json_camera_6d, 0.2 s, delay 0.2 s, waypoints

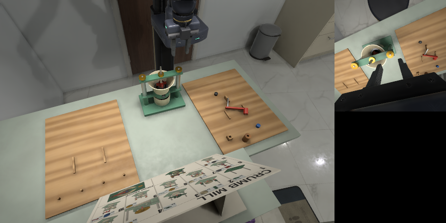R 50 -235 715, -1 58 82, 96 -21 16, 44. Base. Camera 1582, 0 -58 -82
{"arm": {"position": [0.050, -0.235, 0.715], "rotation": [-0.265, -0.788, 0.556, 0.964, -0.213, 0.157], "gripper": 0.044}, "base": [0.000, 0.000, 0.000]}

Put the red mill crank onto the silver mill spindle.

{"arm": {"position": [0.072, -0.231, 0.717], "rotation": [-0.402, -0.772, 0.492, 0.907, -0.264, 0.327], "gripper": 0.051}, "base": [0.000, 0.000, 0.000]}
